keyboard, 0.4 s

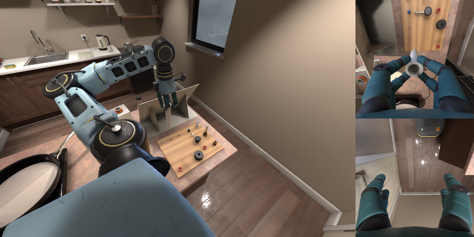R 494 290 -56, 0 100 0, -53 0 85, 112, tips 19 -66 131, 19 66 131, -19 66 131, -19 -66 131. L -46 335 418, 0 100 0, 51 -1 -86, 11, tips 19 12 130, 19 -15 130, -19 -14 130, -19 13 130. Base. Head 58 45. Camera 1575, 0 71 71, 100 0 0

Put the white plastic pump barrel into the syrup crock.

L> a57 r5 w7 x11
